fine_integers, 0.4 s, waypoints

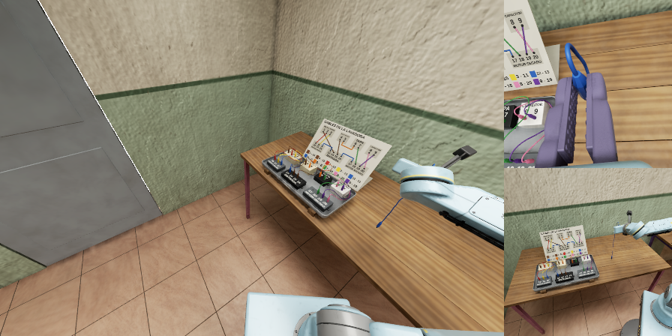R 434 -324 401, 61 -71 -35, -75 -66 0, 9. Base. Camera 25 190 746, 76 5 -65, 6 -100 0
43409,-32414,40110,20482,-9329,14239,892,0,0,0

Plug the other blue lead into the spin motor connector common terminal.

43411,-32414,40109,20480,-9332,14243,6,-3,-2,4
